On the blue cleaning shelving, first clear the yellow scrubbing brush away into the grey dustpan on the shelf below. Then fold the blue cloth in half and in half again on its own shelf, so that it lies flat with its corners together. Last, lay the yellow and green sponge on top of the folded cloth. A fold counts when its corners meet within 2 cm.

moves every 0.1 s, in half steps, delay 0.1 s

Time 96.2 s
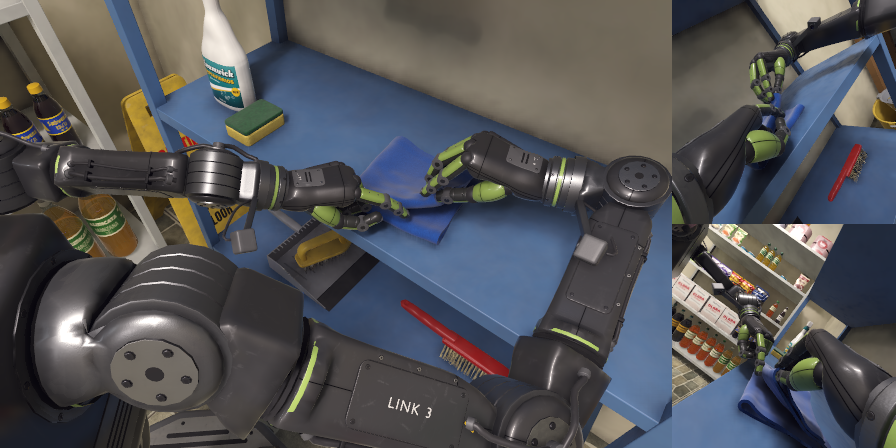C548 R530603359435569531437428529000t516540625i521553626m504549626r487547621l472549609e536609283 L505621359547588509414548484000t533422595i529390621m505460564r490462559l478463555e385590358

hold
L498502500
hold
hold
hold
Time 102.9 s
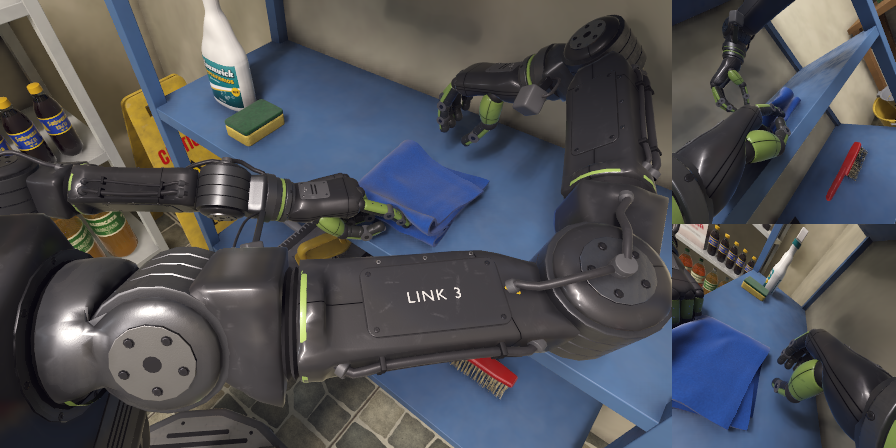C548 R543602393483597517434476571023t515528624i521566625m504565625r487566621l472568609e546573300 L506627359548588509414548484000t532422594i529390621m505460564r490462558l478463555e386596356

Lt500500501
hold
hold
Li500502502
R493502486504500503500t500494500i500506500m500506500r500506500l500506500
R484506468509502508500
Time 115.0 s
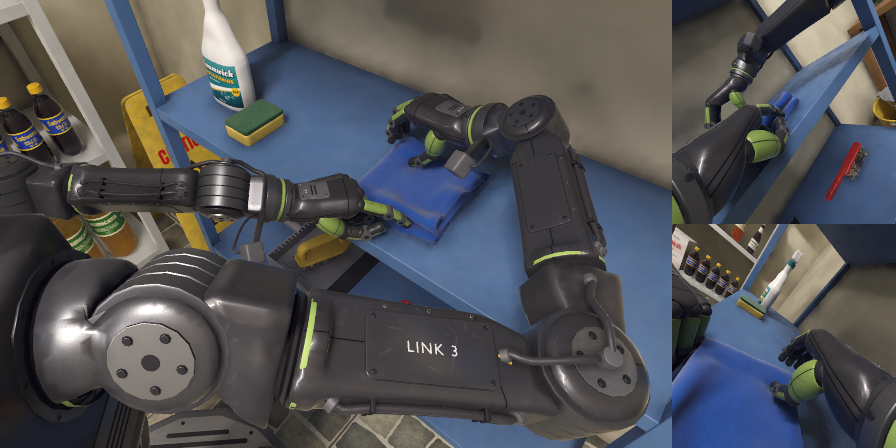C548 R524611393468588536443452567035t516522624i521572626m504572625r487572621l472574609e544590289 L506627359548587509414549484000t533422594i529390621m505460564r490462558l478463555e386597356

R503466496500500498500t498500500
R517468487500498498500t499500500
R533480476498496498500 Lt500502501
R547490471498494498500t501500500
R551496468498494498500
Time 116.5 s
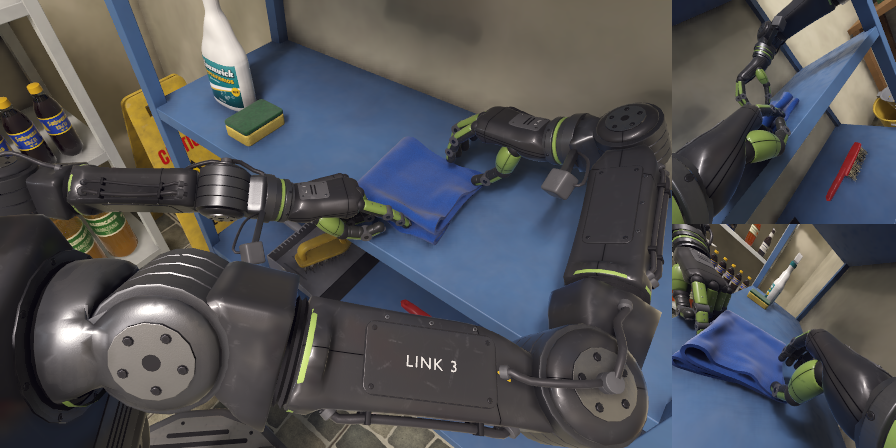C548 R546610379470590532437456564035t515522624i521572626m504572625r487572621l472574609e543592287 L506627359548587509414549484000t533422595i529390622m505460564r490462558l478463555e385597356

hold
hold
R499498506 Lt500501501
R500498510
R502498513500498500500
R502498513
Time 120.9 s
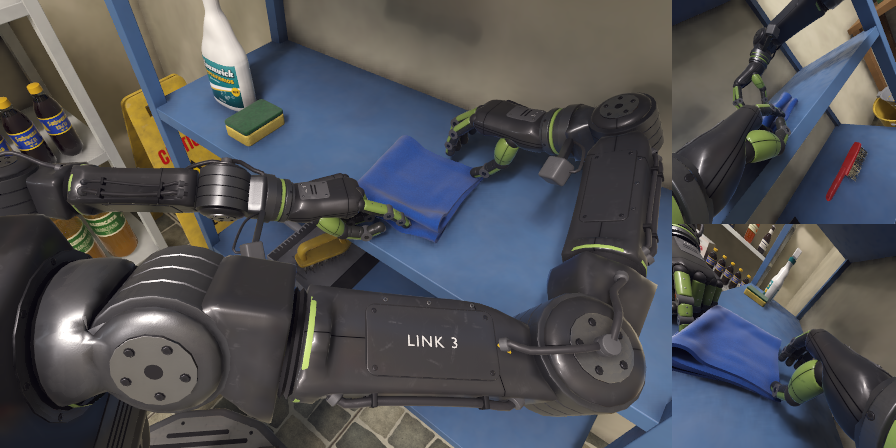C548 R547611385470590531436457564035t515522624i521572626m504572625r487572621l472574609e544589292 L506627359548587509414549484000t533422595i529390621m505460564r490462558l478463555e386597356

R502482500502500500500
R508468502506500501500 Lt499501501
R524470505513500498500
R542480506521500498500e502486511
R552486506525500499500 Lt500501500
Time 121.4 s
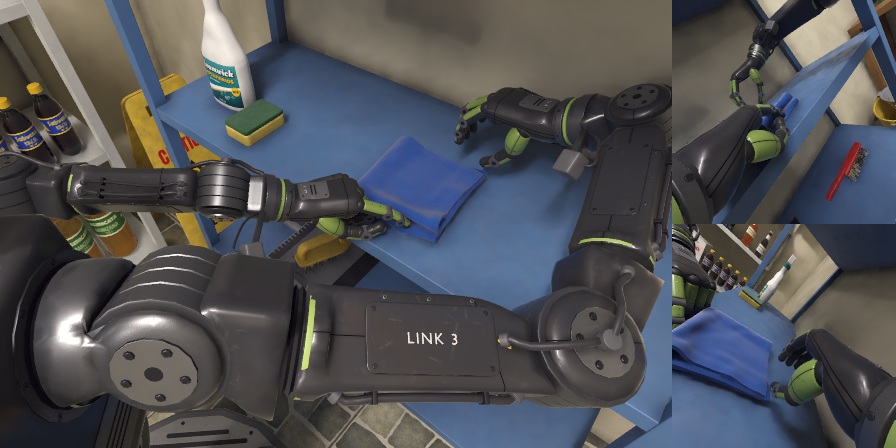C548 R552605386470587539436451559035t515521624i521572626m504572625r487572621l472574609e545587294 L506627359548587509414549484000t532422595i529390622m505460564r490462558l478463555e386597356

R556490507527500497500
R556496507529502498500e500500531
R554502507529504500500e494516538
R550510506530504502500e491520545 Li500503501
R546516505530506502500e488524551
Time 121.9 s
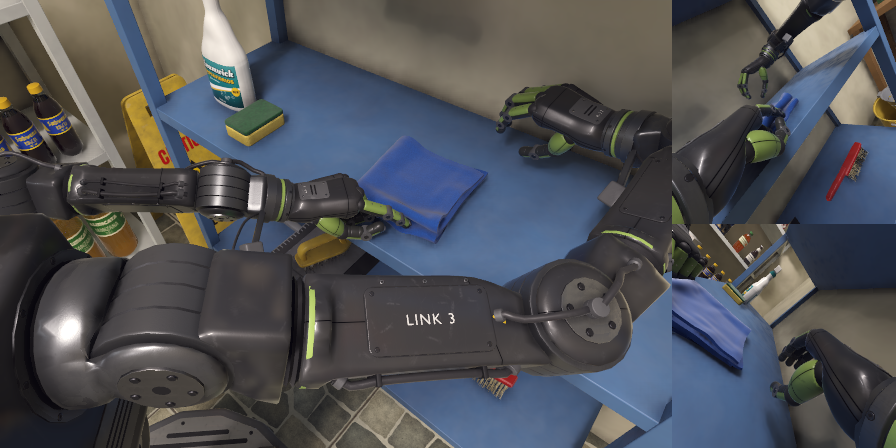C548 R569605388472573562437437545035t515521624i521572626m504572625r487572621l472574609e544588302 L506627359548587509414549484000t532422594i529390622m505460564r490462558l478463555e385597356

R534514503524506501500
R524510503518504502500
R520506502516504501500 Lt501501502
R508502502
hold
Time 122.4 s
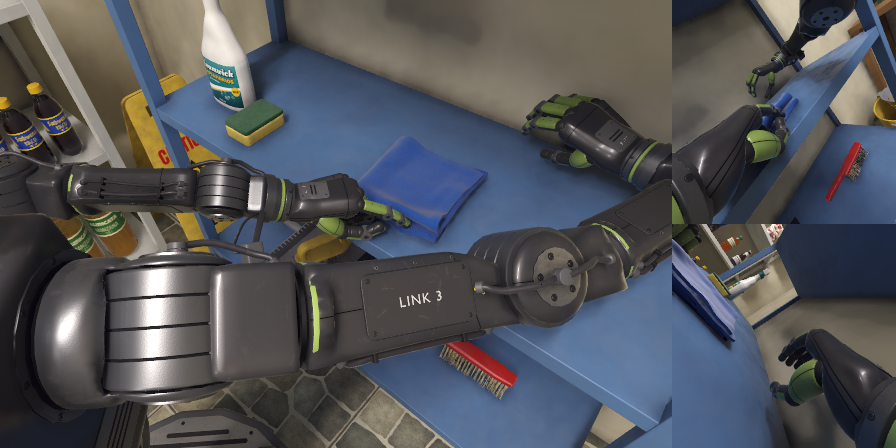C548 R577608389473561575440429536035t515521624i521572626m504572625r487572621l472574609e541590313 L506627359548587509414549484000t533422594i529390621m505460564r490462558l478463555e385597356

hold
hold
Li499503501
R490494498498498500500t500488500i500512500m500512500r500513500l500513500 L495498497
R480490498492498498500t500476500i500524500m500524500r500523501l500521498 L489488494t500501501
R471486500489498496500t500477500i500523500m500523500r500522501l500521496 L483480493
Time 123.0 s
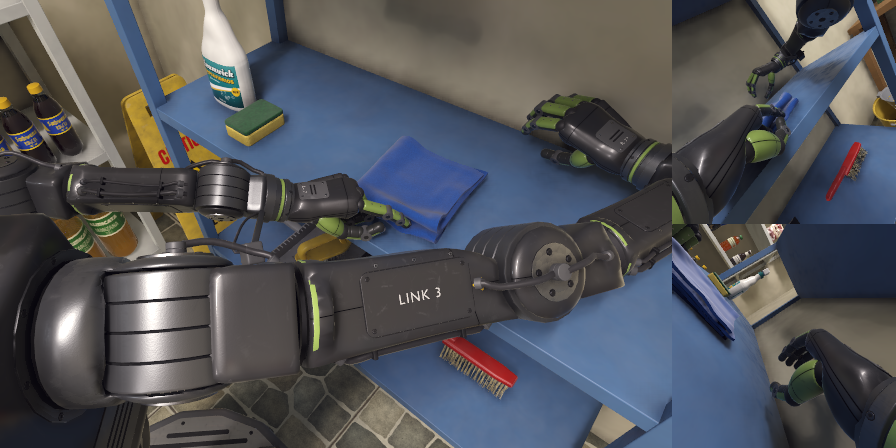C548 R576607390473562574439430537047t515516624i521577626m504577626r487578621l472581610e542590311 L505627359548588509414548484000t533422595i528390621m505460564r490462558l478463555e385596356

R467482500489496496500i500515499m500515499r500514500e505510466 L482474490t500500499
R459478500487496495500r500506499l500504498e506508471 L476468489500498500500t500499499i501500500
R446476503479496494500m500502500e504508468 L466462489500496502500i501498499
R429468506473494493500 L455456489499494504500
R415464507469494494500 L446454493499492504500i500498499e464474517
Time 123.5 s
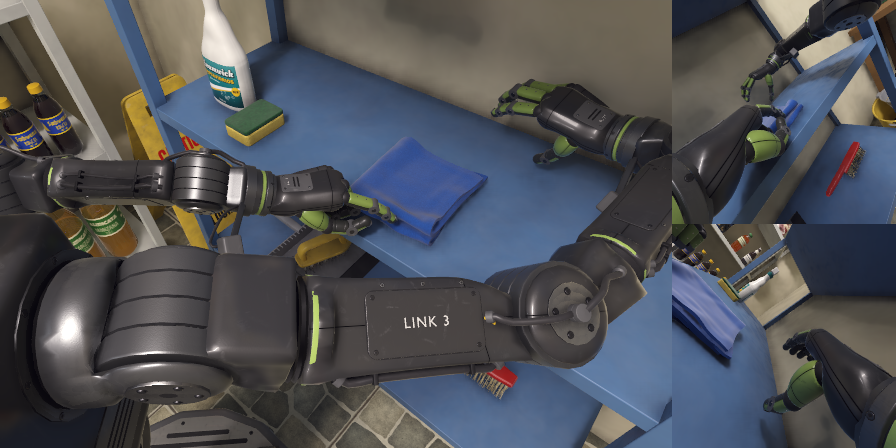C548 R565603391474575561434440545086t515497624i521597625m504597625r487598621l473594607e543592301 L498619357546588510414547482000t533422595i529392622m505460564r490462558l478463555e378594359

R408462510465496493500 L440452492499492504500e463452521
R406462512465496491500 L438450492499490506500e463438521
R406466512469496492500 L430450492498490508500e455428520
R410470512473496493500 L417450496496490507500e442410517
R414476513479498494500e501466504 L407452497496490509500e431410510
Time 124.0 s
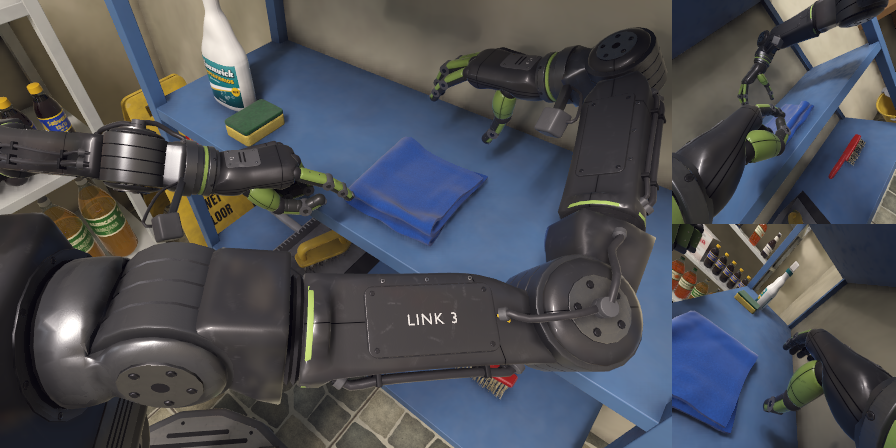C548 R543595393478591536429460557086t515497624i521598625m504598625r487598621l472594607e545583299 L483607355542590513414544475000t533422594i529390621m505460564r490462558l478463555e368582364

R420478512487500495500e503456507 L403454497496490511500e428428502
R424478513489500496500 L403454497496490509500e425444495
R424482513489500494500 L403454497496490509500e425450489
R426480514491500494500 L402454499496490511500
R428482512489500496500 L402454499496490511500e422466480
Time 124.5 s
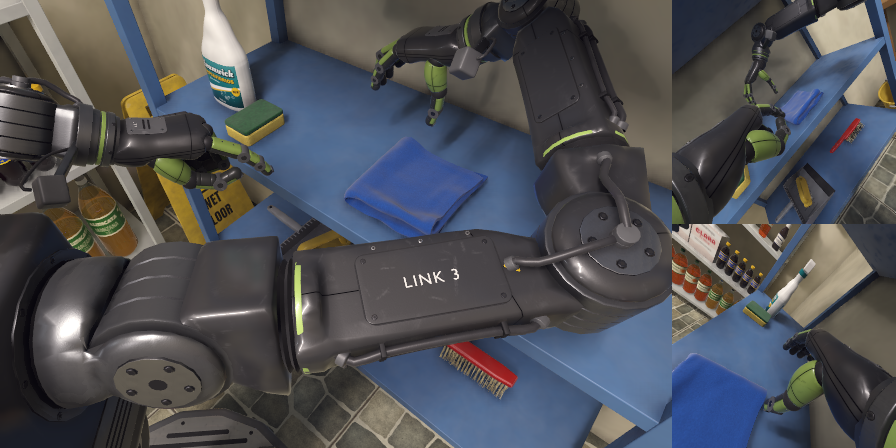C548 R519590397484597520426475562086t515497624i521598625m504598625r487598621l472594607e545564303 L454593355532594514414535463000t533422594i529390621m505460564r490462558l478463555e342562363

R428482512489500496500 L404454499496490509500e422468474
R430484514489500494500 L406458499494492509500
R438486512491502494500 L419462498496492509500
R452488507495502497500 L439470498496494507500
R471490502498500500500 L464480499
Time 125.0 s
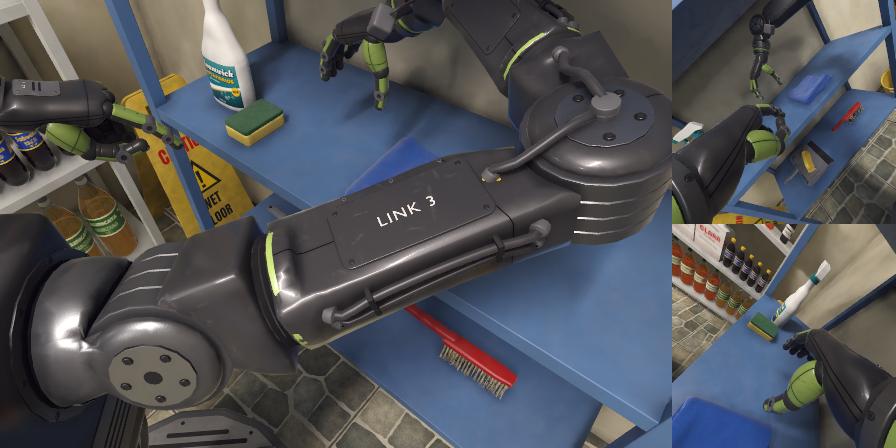C548 R500586401489599510425485565086t515497624i521598625m504598625r487598621l472594607e540547310 L429583354524596513415527455000t533422594i529390621m505460564r490462558l478463555e323554355

L484490499
R498498500500500500500 L496498499500500502500
hold
hold
R498502500 L496502497
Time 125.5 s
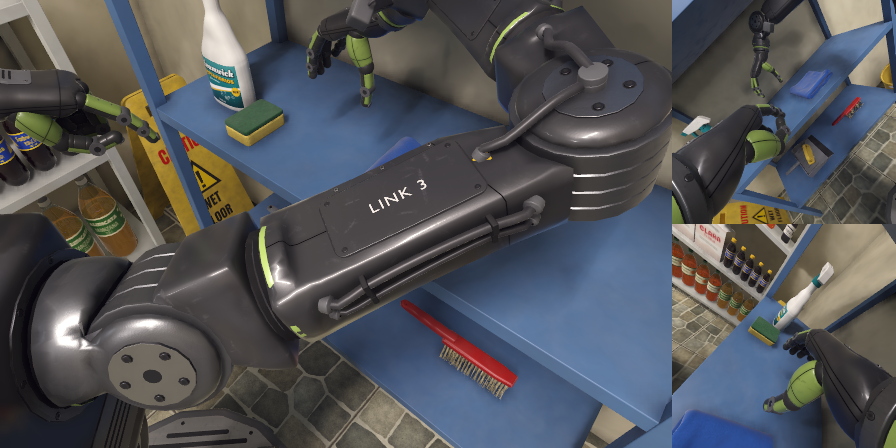C548 R498585401489599509425486565086t515497624i521598625m504598625r487598621l472594607e540546311 L426581354522597512415525454000t533422594i529390621m505460564r490462558l478463555e321554354

R498514500e500520500 L498516498e500516500
R498532498e500540500 L498532500e502534500
R498544498e502548500 L498544500e502544500
R498544498e502544500 L498544500e502544502
R498540500e500540500 L498542498e502540502
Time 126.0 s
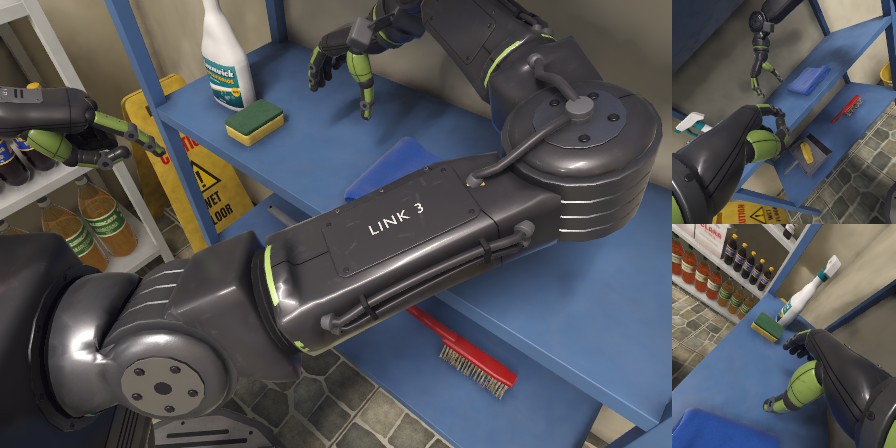C548 R498594401489599509425486565086t515497624i521598625m504598625r487598621l472594607e540555311 L426589354522597512415525454000t533422594i529390621m505460564r490462558l478463555e321563354

R498528500e498536500 L498530498e502534500
R498512498e498522500 L498514500
Re500508500 L498500500
hold
hold
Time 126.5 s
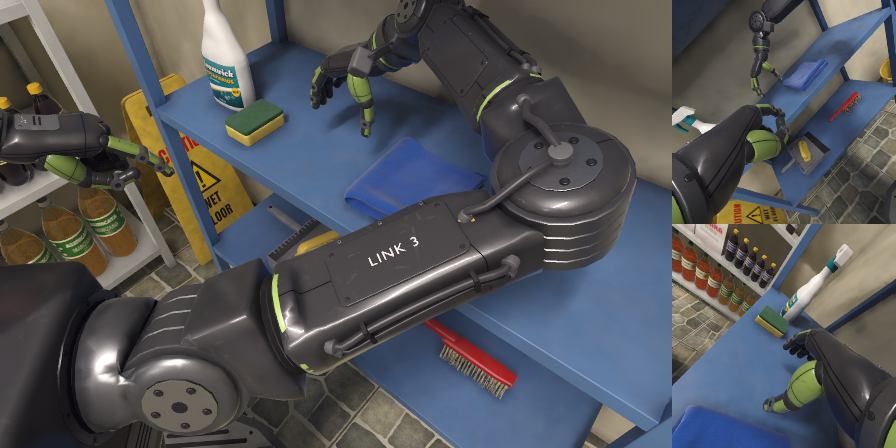C548 R498599401489599509425486565086t515497624i521598625m504598625r487598621l472594607e540560310 L426595355522597512415525454000t533422594i529390621m505460564r490462558l478463555e321568354

R498500500
R494498501t500501500i500498500m500498500r500499500l500502499
R472498507501500496500
R444500513503500495500
R420502521504502491500
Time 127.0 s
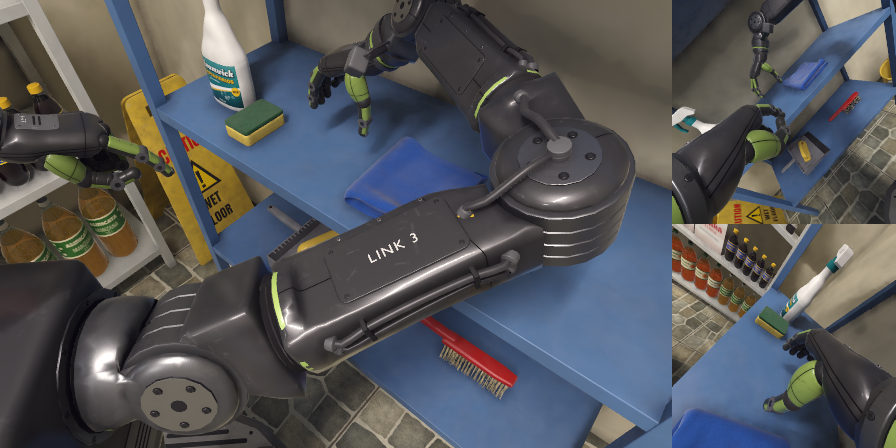C548 R494599402491599510425487565084t515497624i521596625m504596625r487597621l473594607e538557313 L426595354522597512415525454000t533422594i529390621m505460564r490462558l478463555e321568354

R405502526504502489500l499503499
R400504531504502491500
R401508535504502493500
R407510538503502495500
R412510539e447484563
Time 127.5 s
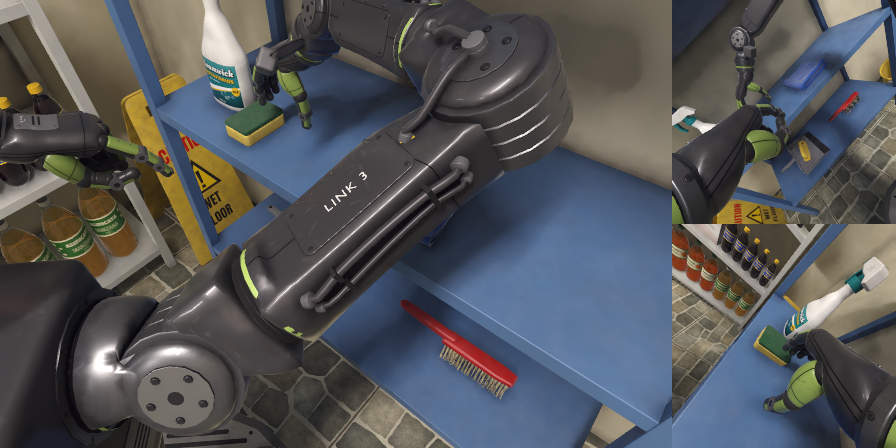C548 R469601411500599512425492566083t515498624i521595625m504596625r487597621l472597606e523542328 L426595354522597512415525454000t533422594i529390621m505460564r490462558l478463555e321567354

R430510535e463504554
R450508527502500500500e472506539
R475502513e484502519
R491498502e495500505
Re502500500
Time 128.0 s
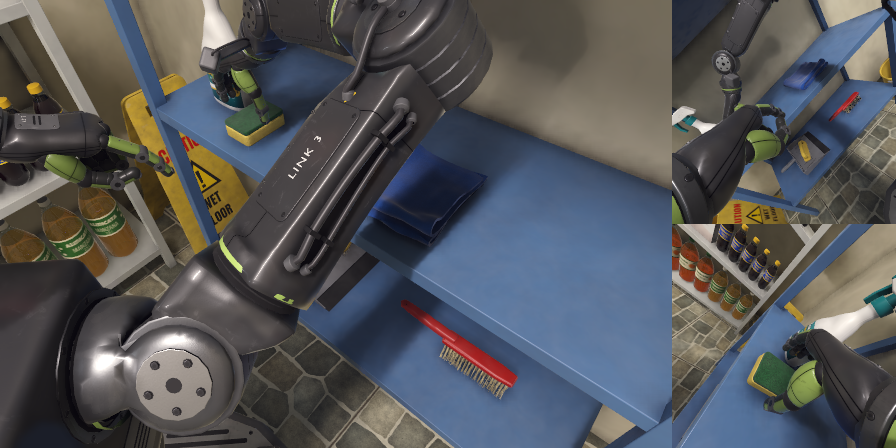C548 R455604418500599513425492566083t515498624i521595625m504596625r487597621l472597606e516542337 L426595355522597512415525454000t533422594i529390621m505460564r490462558l478463555e321568354

hold
hold
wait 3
R500496498
hold
hold
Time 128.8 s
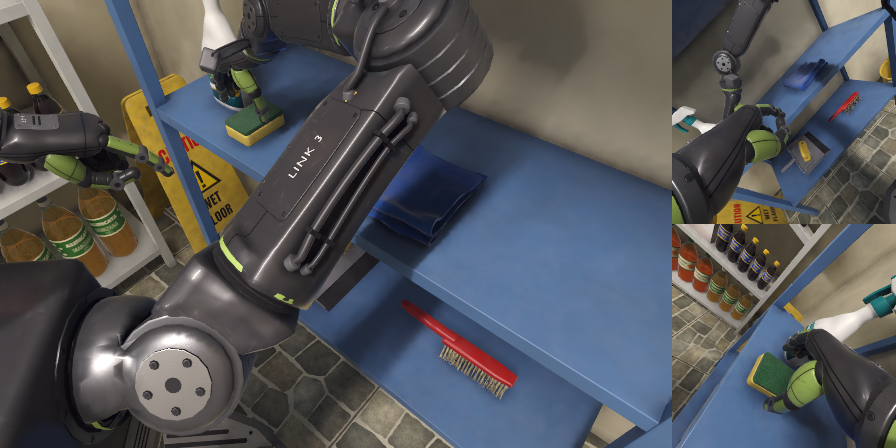C548 R455604418500599513425491566083t515498624i521595625m504596625r487597621l472597606e516542337 L426595355522597512415525454000t533422594i529390621m505460564r490462558l478463555e321567354

hold
R490514498e498508508
R484532501e497516516
R485538501500500498500e496516518
R490534500
R494534499
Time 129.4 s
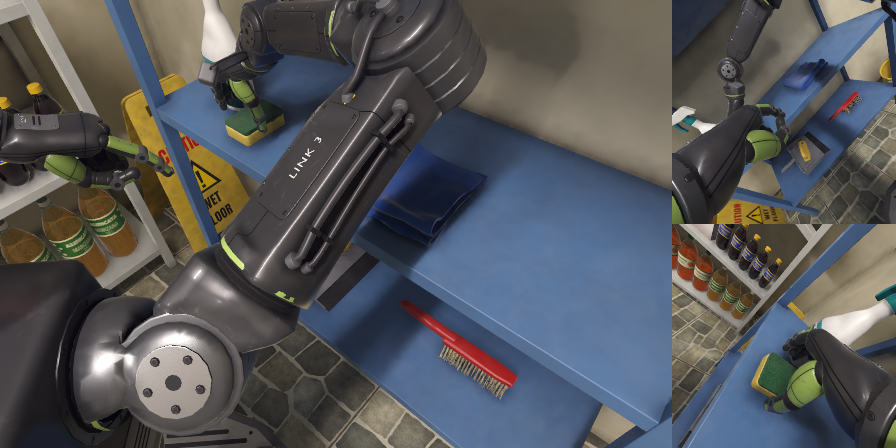C548 R453610419501599513425492566083t515498624i521595625m504596625r487597621l472597606e515545340 L426595355522597512415525454000t533422594i529390621m505460564r490462558l478463555e321567354

R498530498
R498516498
hold
hold
hold
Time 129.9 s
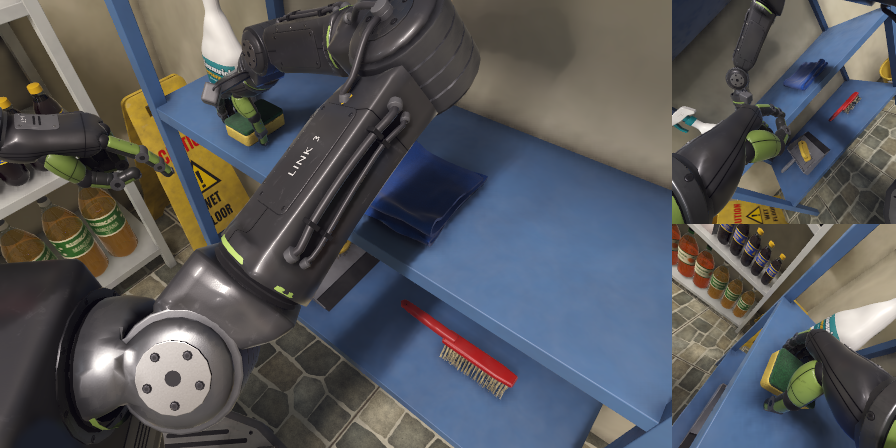C548 R453616419501599513425492566083t515498624i521595625m504596625r487597621l472597606e515546341 L426595355522597512415525454000t533422594i529390621m505460564r490462558l478463555e321567354

Rt500513500i500487500m500488500r500488500l501490503
Rl501489503
Rt500513500i500487500m500488500r500488500l500491502
Rt500511500i500490500m500488500r500488500l500494500
Rt500510500i500495500m500495500r500495500l500495500
Rt500504500i500495500m500494500r500495500l500495500
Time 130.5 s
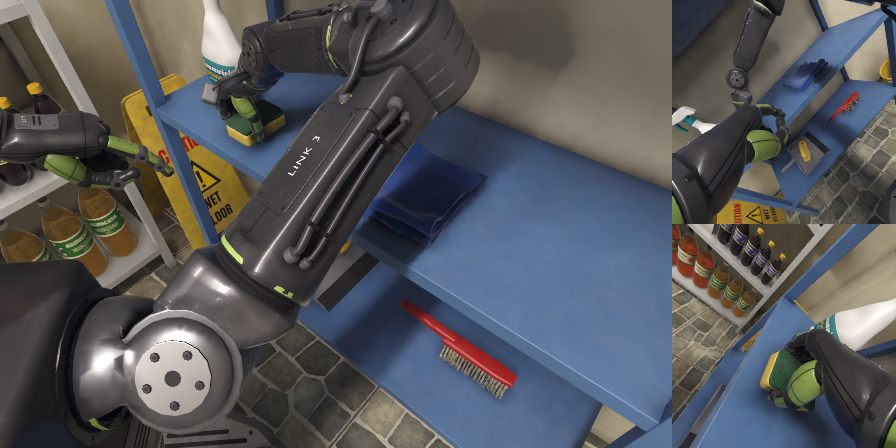C548 R453616419501599513425492566054t516511624i521580625m504580626r487580622l473583609e515546341 L426595355522597512415525454000t533422594i529390621m505460564r490462558l478463555e321567354

Rt499501500i500499500m500499499r501494500l500493500
Rt499505500i500496500m500497499l500494500
Rt500511499i500494499m500496499
Rt500513499
Rt500513499i500494500m500496500r500496500l500498500
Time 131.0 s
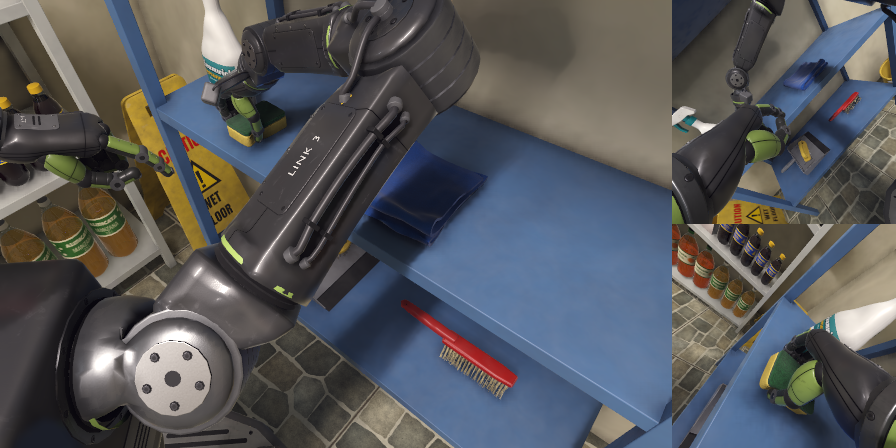C548 R453616419501599513425492566049t516513624i521576625m504578625r488576622l473576609e515546341 L426595355522597512415525454000t533422594i529390621m505460564r490462558l478463555e321567354

Rt500512499i500494500m501495500r500495500l500497500
Rt499511499i500494500r500495500l500496500
Rt499511498i500493499m500494499r500495500l500496500
Rt499510499m500495499r500495499
Rt499507499i500496499r500495499l500497500
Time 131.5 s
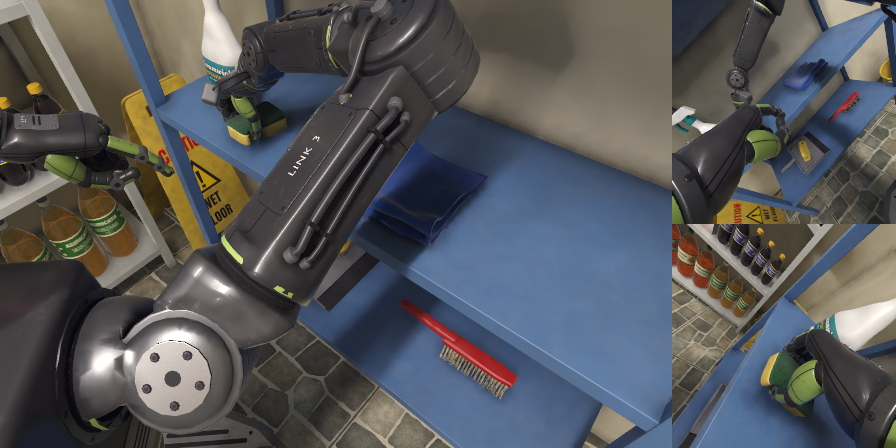C548 R453616419501599513425492566041t517518624i521573625m504574625r487572622l472572609e515546341 L426595355522597512415525454000t533422594i529390621m505460564r490462558l478463555e321567354

R503480496t499504500i500497500r500495499
R507454493t499503500i500498500l500498500
R517440487t499503500m500498500
R526442481i500498500
R545454468t498504500i500499500
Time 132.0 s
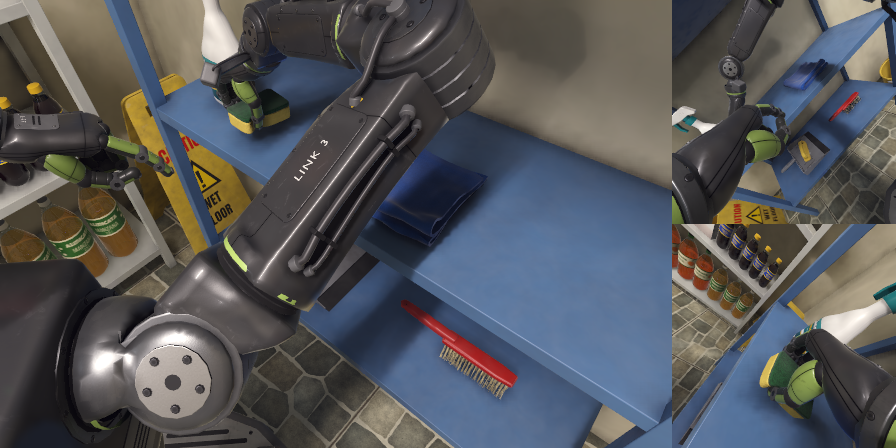C548 R456605417501599514425491566044t517514625i521573625m504573626r487570622l472570609e519545336 L426595355522597512415525454000t533422594i529390621m505460564r490462558l478463555e321567354

R564470456
R576484448500498500500
R580492445
R583494443500498500500
R585494442
